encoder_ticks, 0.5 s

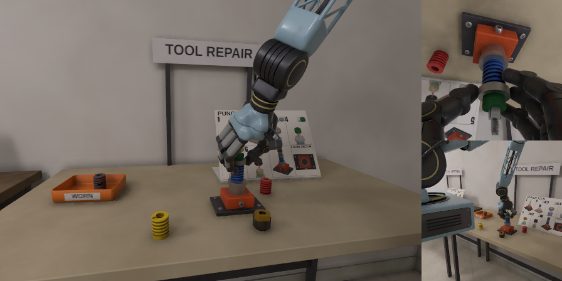R joints -1 56 35 114 -130 26 24, 694 357 961, 44 26 -86, -46 89 3, 43, tips 0 -31 175, 30 23 176, 0 35 179, -30 23 177. Torso joints 690. Camera 89 371 1124, 98 11 -18, 11 -99 1
2037,2686,2444,3341,574,2343,2321,43,0,-31,175,30,23,176,0,35,179,-30,23,177,690

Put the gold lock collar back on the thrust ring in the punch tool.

2036,2686,2443,3340,575,2343,2321,66,0,-44,175,30,42,177,0,46,178,-30,42,178,690
